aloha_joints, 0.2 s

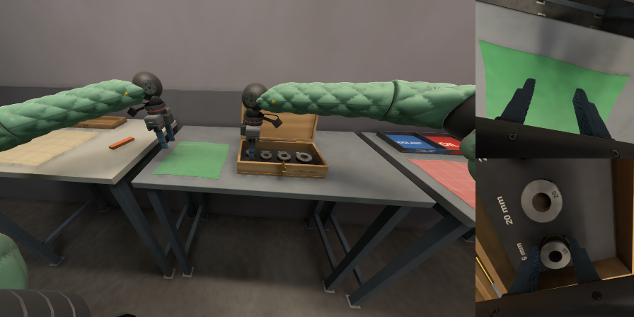R joints 104 18 -95 103 -77 86 -16, 676 124 44, 0 0 -100, -98 -17 0, 37. L joints 105 79 -92 119 -78 96 -38, 614 456 71, 2 -8 -100, 98 17 0, 51. Torso joints 453. Head 16 34. Camera 146 29 380, 79 23 -57, 28 -96 0
[1.841, 1.371, -1.598, 2.079, -1.366, 1.681, -0.669, 0.46, 1.819, 0.313, -1.654, 1.800, -1.347, 1.505, -0.276, 0.34, 0.453, 0.280, 0.594]

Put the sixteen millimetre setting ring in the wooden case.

[1.841, 1.371, -1.598, 2.079, -1.366, 1.681, -0.669, 0.46, 1.817, 0.315, -1.655, 1.803, -1.349, 1.504, -0.275, 0.23, 0.453, 0.278, 0.593]
